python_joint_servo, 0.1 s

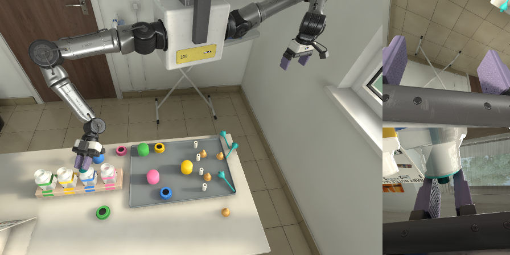R joints 69 95 -123 114 -37 -57 -43, 357 -614 155, 82 -48 -32, 50 86 0, 21. L joints -16 116 27 130 115 -81 47, 355 346 428, 0 0 -100, 0 -100 0, 94. Torso joints 401. Base. Camera 932 -425 940, -58 30 -76, 40 92 5
right.servo_j([1.205, 1.659, -2.155, 1.983, -0.641, -0.996, -0.747])
right.gripper.move(0.021)
left.servo_j([-0.277, 2.024, 0.463, 2.266, 2.003, -1.408, 0.828])
left.gripper.move(0.094)
torso.move(0.401)
base.move(0.000, 0.000, 0.000)

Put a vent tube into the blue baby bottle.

right.gripper.move(0.027)
